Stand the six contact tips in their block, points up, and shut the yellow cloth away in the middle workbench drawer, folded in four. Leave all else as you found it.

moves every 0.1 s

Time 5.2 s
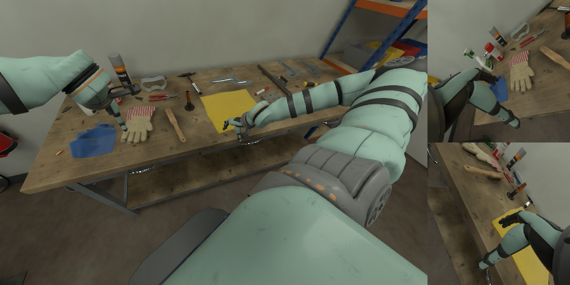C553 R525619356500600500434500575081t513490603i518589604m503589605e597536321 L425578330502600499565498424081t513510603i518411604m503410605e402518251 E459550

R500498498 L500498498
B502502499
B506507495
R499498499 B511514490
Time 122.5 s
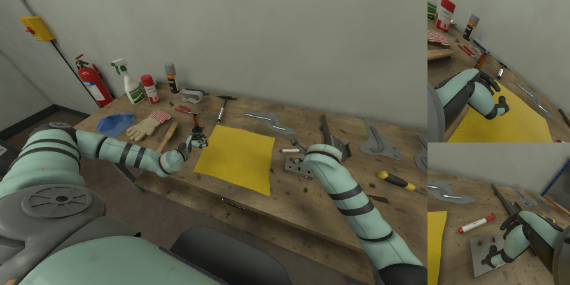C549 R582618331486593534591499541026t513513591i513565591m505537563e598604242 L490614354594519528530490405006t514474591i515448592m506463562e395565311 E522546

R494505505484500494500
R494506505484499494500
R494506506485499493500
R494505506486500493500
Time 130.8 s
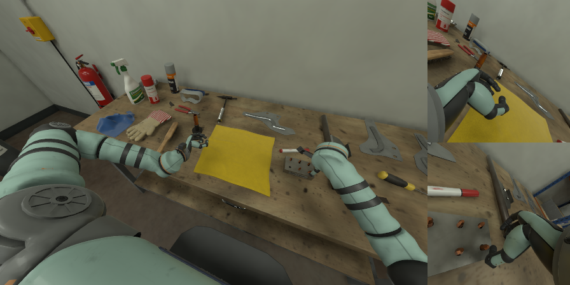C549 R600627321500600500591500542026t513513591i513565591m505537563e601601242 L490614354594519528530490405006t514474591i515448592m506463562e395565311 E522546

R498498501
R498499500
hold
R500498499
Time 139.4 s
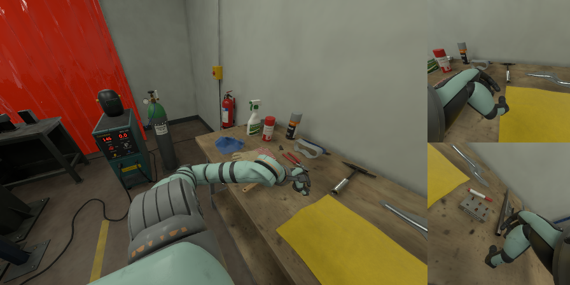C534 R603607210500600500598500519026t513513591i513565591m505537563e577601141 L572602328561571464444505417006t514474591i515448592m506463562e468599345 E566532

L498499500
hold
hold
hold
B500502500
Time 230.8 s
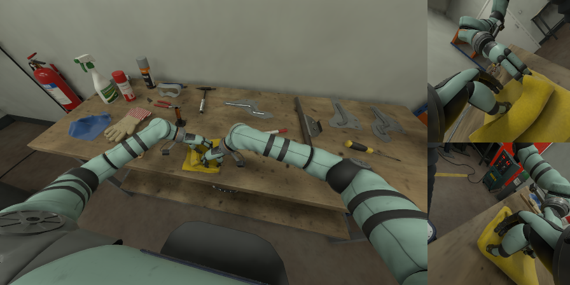C551 R498627326500600500400500505030t513518604i517560605m503561605e580581288 L487626343541591498409541505030t513482604i518439605m503439605e400596291 E512548

Rm501499500 L485499500
L485500501
L485499502
L485498501
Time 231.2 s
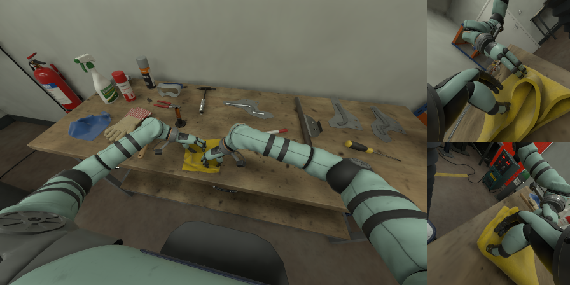C551 R498627326500600500400500505030t513518604i517560605m504560605e580581287 L480626344541591498409541505030t513482604i518439605m503439605e396594289 E512548

R501499499 L485498500
L485499499
L485499498
Ri501501500m499500500 L486499498
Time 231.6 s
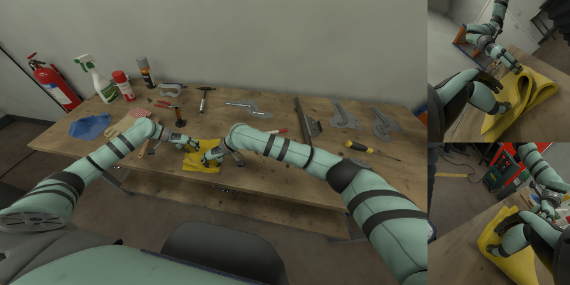C551 R498627326500600500400500505030t513518604i518560605m504560605e580581288 L473626344541591498409541505030t513482604i518439605m503439605e393593286 E512548

L486499498
Rm499500501 L486497499
L488484501500500503500
Ri500500501 L490472502500500505500
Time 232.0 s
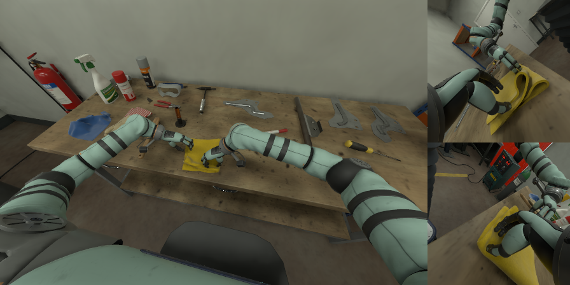C551 R498627326500600500400500505030t513518604i518561605m503560606e580581288 L467622344538593498408538505030t513482604i518439605m503439605e389590285 E512548

Rt500499501 L495479500500500504500
L499492499
Rm500501500
hold
hold
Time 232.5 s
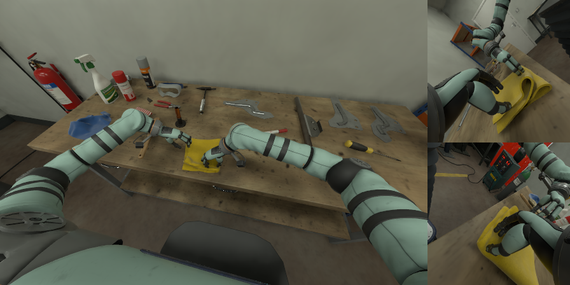C551 R498627326500600500400500505030t513518605i518560606m503560606e580581288 L466619345536593498407536505030t513482604i518439605m503439605e387586286 E512548

R501496499t500500499
R501491498i499501499m501501499
R500487498
R501485498 L501498499
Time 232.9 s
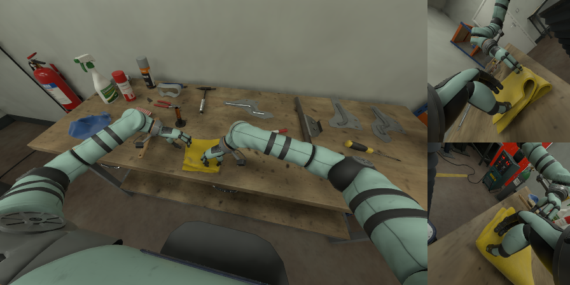C551 R498624326500600500400500505030t513518604i517561605m504561605e581579288 L466619344536593498407536505030t513482604i518439605m503439605e387586286 E512548

R505485498501503501500m500499500 L503497499500498501500
R510484497502508502500 L505497498499495502500
R516482496502512503500i501500500 L507497498499492503500
R520482496502515504500 L509496499499489504500
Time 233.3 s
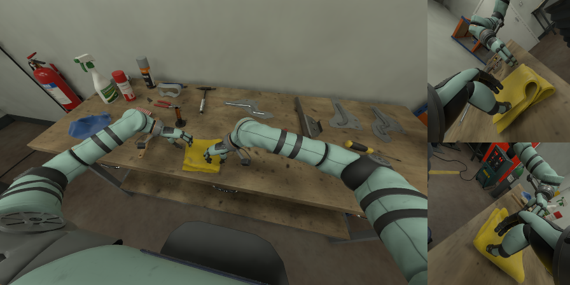C551 R502617325497600502401497516030t513518604i517561605m504560605e588576286 L467618344533594499406533498030t513482604i518439605m503439605e387585286 E512548

R523486496503516504500 L509495500498489505500
R525492495503516504500 L509495500498489505500
R525495495503517504500 L508495500498489505500
R525496495503516504500 L507495499498489504500
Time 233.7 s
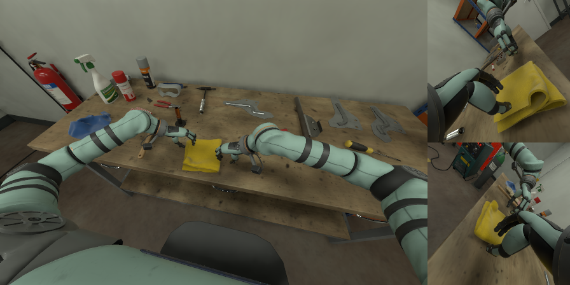C551 R513613323492599508409489541030t513518604i518561605m504560605e600576279 L470617345526597501405525480030t513482604i518439605m503439605e385581287 E512548

R525496494503516503500 L507495499498489504500
R526497494503517503500 L508495500499489505500
R526498495503516504500 L509496500499489505500
R527498496503516504500 L509495500498489505500
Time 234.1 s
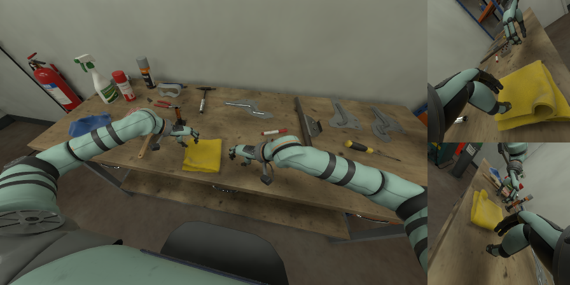C551 R524612320489598515423482562030t513518604i518561605m504560605e610580268 L473616346518598503409518463030t513482604i518439605m503439605e385578290 E512548

R527498496503516503500 L509496501498489505500
R526498495503516503500 L509497501498489505500
R526498496503517503500 L508496501498489504500
R526498497504517503500 L508495501498489504500
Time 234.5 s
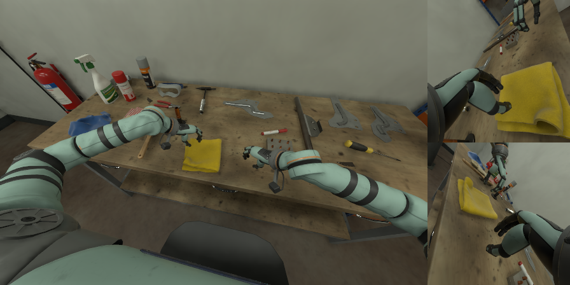C551 R535612318489597522442475578030t513518604i518561605m504560605e615584256 L476615347511599502415510448030t513482604i518439605m503439605e388577294 E512548

R526498498504517503500 L508495500498489505500
R526497497503516504500 L507495500499488505500
R524497496503516503500 L507495501499489505500
R521497496503516503500 L508496500498490504500
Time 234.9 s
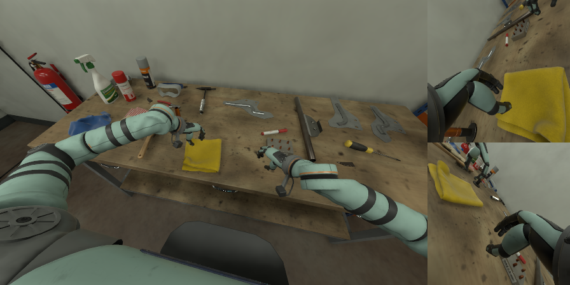C551 R546611317490595530465469588030t513518604i518561605m504560605e618588245 L478614347503600500425502434030t513482604i518439605m503439605e393577299 E512548

R517497497503513503500 L507497499498491503500
R512498498502509501500 L504497499499494503500
R506498499 L502497499
R501498499500501500500
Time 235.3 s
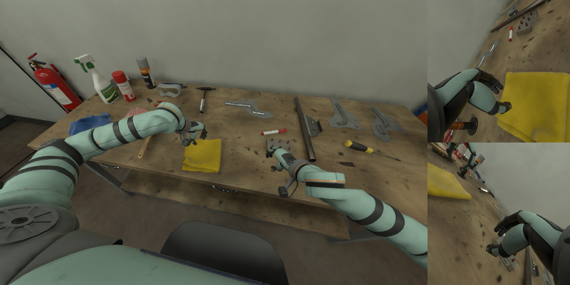C551 R552611316492594534479465591030t513518604i518561605m504560605e618590240 L480613347499600498432498427030t513482604i518439605m503439605e396577303 E512548

hold
hold
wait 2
R499499500 L499499499
hold
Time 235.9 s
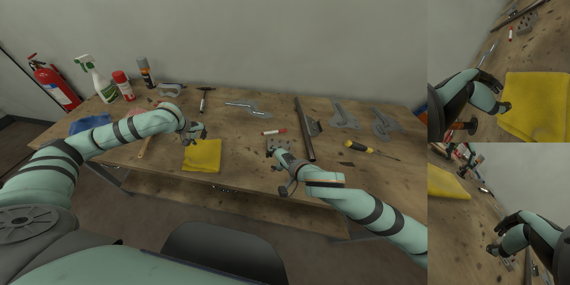C551 R551611316492594534479466592030t513518604i518561605m504560605e618590240 L480613347499600498432498427030t513482604i518439605m503439605e396576302 E512548

hold
L500499499
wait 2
B495504500
B486512500
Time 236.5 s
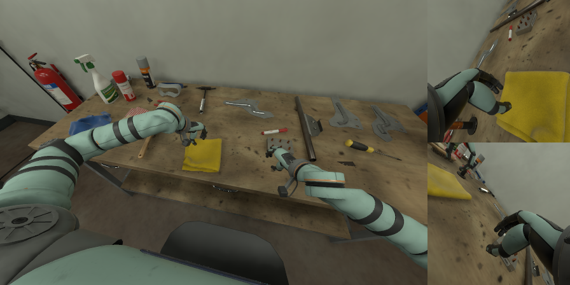C552 R551611316492594533479466592030t513518604i518561605m504560605e617590239 L479613346499600498432498427030t513482604i518439605m503439605e395576302 E512548

B476519500
B467526500
B460532500
B456536500
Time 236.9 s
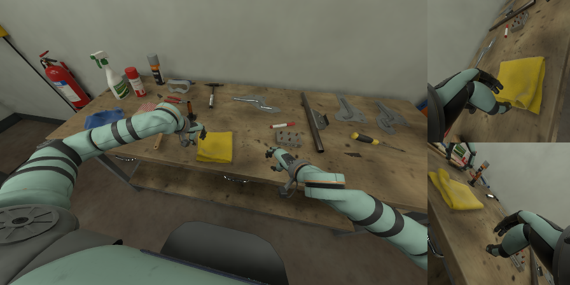C551 R551611316492594534479465591030t513518604i518561605m504560605e620591242 L479613346499600499432498427030t513482604i518439605m503439605e398576304 E512548

B453537499
B453538499
B455536500
B459533500
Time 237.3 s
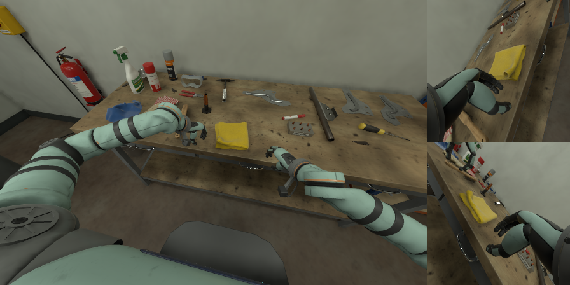C551 R552611316492594534479466592030t513518604i518561605m504560605e621591242 L480613347499600498432498427030t513482604i518439605m503439605e399577305 E512548

B465528500
B473521500
B483514500
B493506500
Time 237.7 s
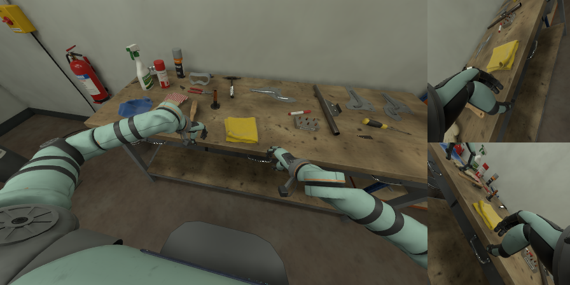C551 R552610317493594534479465591030t513518604i518561605m504560605e620591242 L481613348500600499432499427030t513482604i518439605m503439605e399577305 E512548

hold
hold
hold
hold
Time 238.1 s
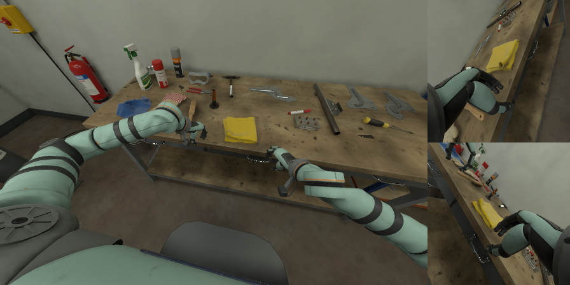C552 R551611316492594533479466592030t513518604i518561605m504560605e617590239 L480613347499600498432498427030t513482604i518439605m503439605e395577302 E512548

hold
hold
hold
hold
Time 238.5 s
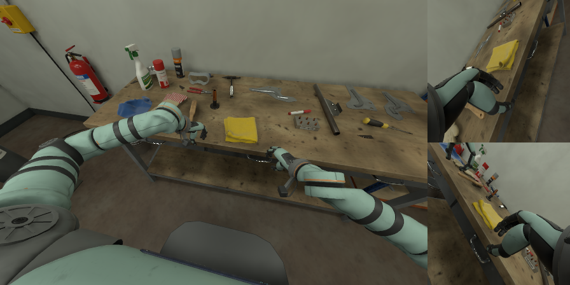C551 R552611316492594534479466592030t513518604i518561605m504560605e618591240 L480613347499600498432498427030t513482604i518439605m503439605e397577303 E512548

hold
R501505499504499501500t500498500i500501500m500502500
R502513499507498502500
R504520499510498504500
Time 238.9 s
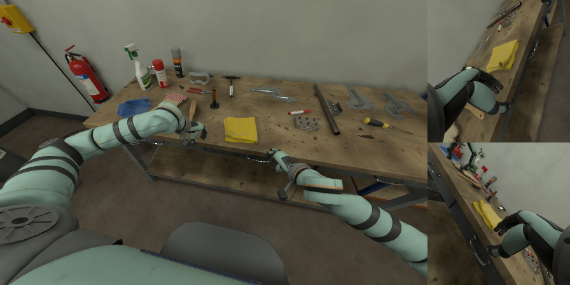C551 R552615317489591540479459588033t512517604i518562605m504562605e618592236 L480613347499600498432498427030t513482604i518439605m503439605e396577302 E512548

R505526499513497505500
R506529499515496505500
R507530500515497504500
R505530499515497504500
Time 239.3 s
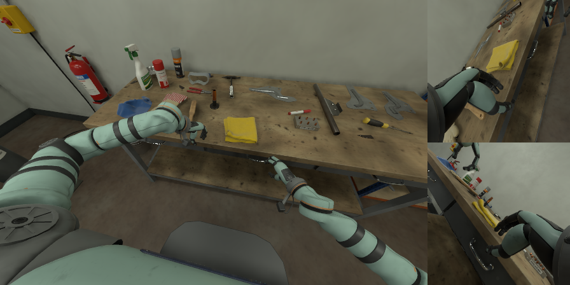C551 R555629318481579558478439576034t512516604i518562605m504562605e612602221 L480613347499600498432498427030t513482604i518439605m503439605e396577303 E512548

R503529499515496505500
R503530502514496504500
R503532507513497504500
R501532512512497504500
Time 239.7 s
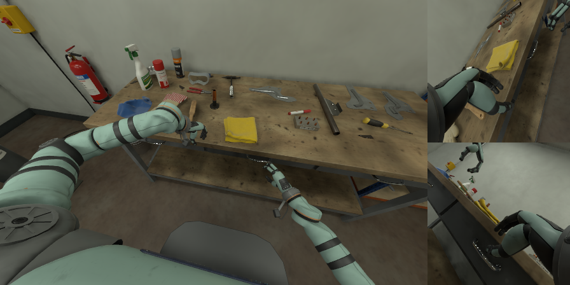C551 R557644321472564571478423561034t512516604i518562605m504562605e592616210 L480613347499600498432498427030t513482604i518439605m503439605e396577303 E512548

R499531516510498503500
R498529518509498503500
R498528517508498503500
R499521513506499502500
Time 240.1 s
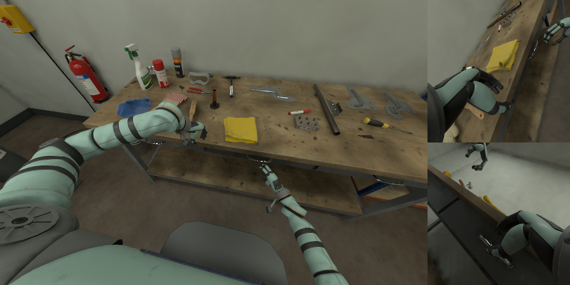C551 R556658328467553578480415549034t512516604i518562605m504562605e575624220 L480613347499600498432498427030t513482604i518439605m503439605e397577302 E512548

R500513508504499502500
R500506504502500501500
R500501501
hold
hold
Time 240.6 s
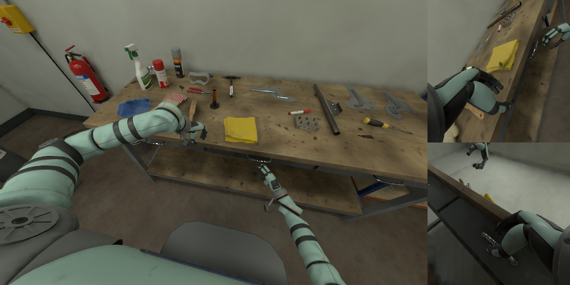C551 R556661330466550580481413546034t512516604i518562605m504562605e572624225 L480613347499600498432498427030t513482604i518439605m503439605e396577303 E512548

hold
hold
R501499499
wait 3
R502500511
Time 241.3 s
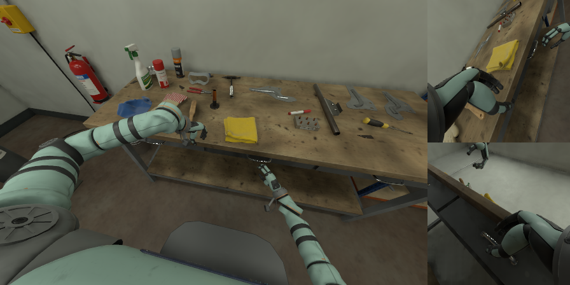C551 R556661331466550580481413546034t512516604i518562605m504562605e572624225 L480613347499600498432498427030t513482604i518439605m503439605e396577303 E512548

R504502522
R505502525
R504500524
R504499520
